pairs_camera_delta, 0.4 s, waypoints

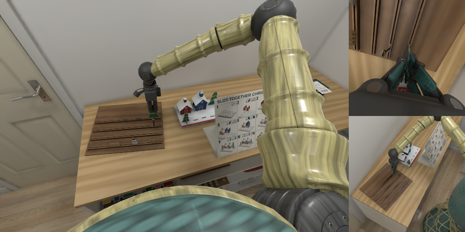R -118 -45 896, 0 66 75, -11 -75 66, 2. Base. Head -24 49. Camera 741, 0 -66 -75

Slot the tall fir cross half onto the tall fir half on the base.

position x=+5 y=-42 z=-45 rotation rx=-0.1 ry=+3.8 rz=+4.1 grip=-2 | base forward=+0 left=+0 turn_left=+0.0
